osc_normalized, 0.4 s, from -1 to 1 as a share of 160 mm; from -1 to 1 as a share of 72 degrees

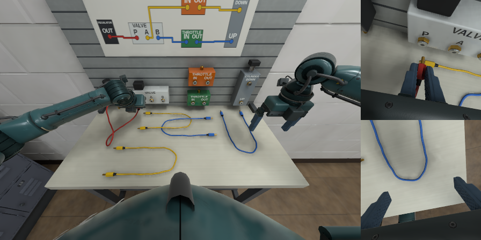R 399 -318 132, 0 0 -100, 0 -100 0, 110. L 578 205 85, 63 3 -78, 2 -100 -2, 14. Base. Head 0 45. Camera 111 0 455, 71 0 -70, 0 -100 0

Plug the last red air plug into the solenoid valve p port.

[0.000, 0.000, 0.000, 0.000, 0.000, 0.000, -1.00, 0.080, 0.030, 0.018, -0.003, 0.004, 0.000, 0.99, 0.000, 0.000, 0.000, 0.000, 0.000]
